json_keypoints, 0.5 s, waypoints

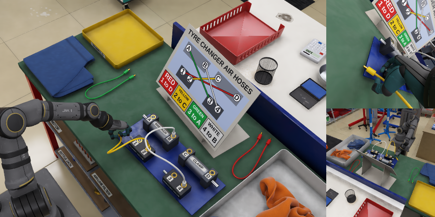R 472 120 30, -6 -14 -99, 92 -38 0, 10, tips 14 24 91, 15 55 92, 5 36 63. Base. Camera 36 -594 1315, 41 45 -80, 77 -64 4
{"arm": {"points": [479.0, 136.7, 148.6, 457.9, 125.3, 30.1, 485.3, 114.0, 30.1], "thumb": [14.5, 23.7, 90.7], "index": [14.7, 55.4, 91.8], "middle": [5.1, 36.5, 62.5]}, "base": [0.0, 0.0, 0.000]}

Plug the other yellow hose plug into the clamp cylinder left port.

{"arm": {"points": [477.7, 135.1, 141.3, 457.0, 123.9, 22.7, 484.3, 112.7, 22.6], "thumb": [14.5, 23.9, 91.1], "index": [14.7, 55.6, 91.9], "middle": [5.3, 36.5, 63.1]}, "base": [0.0, 0.1, 0.000]}
